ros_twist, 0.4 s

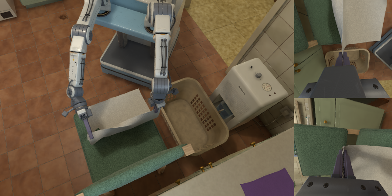R 1020 124 652, 68 68 -26, -19 -19 -96, 3. L 784 374 691, 2 2 -100, -71 -71 -3, 2. Camera 1167 431 1606, -42 -12 -90, -36 93 4

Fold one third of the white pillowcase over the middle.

right_twist: {linear: {x: -0.081, y: -0.075, z: -0.068}, angular: {x: -0.07, y: 0.09, z: -0.02}}
right_gripper: {position: 0.000}
left_twist: {linear: {x: -0.094, y: -0.095, z: -0.088}, angular: {x: 0.27, y: -0.26, z: 0.01}}
left_gripper: {position: 0.000}
